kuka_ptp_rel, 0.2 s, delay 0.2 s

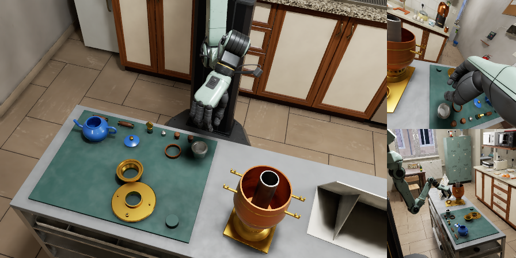R joints -28 7 133 -28 -102 40, 541 148 221, 19 12 -97, 89 -43 12, 20, tips 20 36 149, 27 75 150, 5 76 150, -17 77 145. Torso joints 691. Base. Camera 1274 299 1093, -61 -18 -77, -33 94 4

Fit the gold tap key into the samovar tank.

PTP_REL {A1 5.60, A2 -4.16, A3 1.51, A4 2.60, A5 3.15, A6 1.45}
GRIP(20.4)
